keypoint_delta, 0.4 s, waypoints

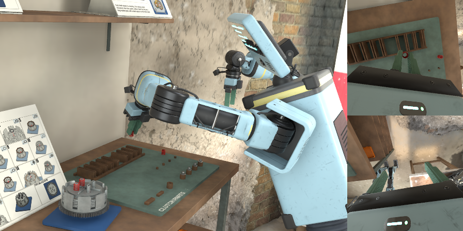R 292 411 2008, 0 100 -1, 35 1 94, 100. L -113 464 1618, -28 90 33, 76 0 65, 16. Base. Camera 602, 2 24 97, 100 -9 0

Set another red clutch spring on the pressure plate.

R500500500 L484489341493500490515500511 B500500500
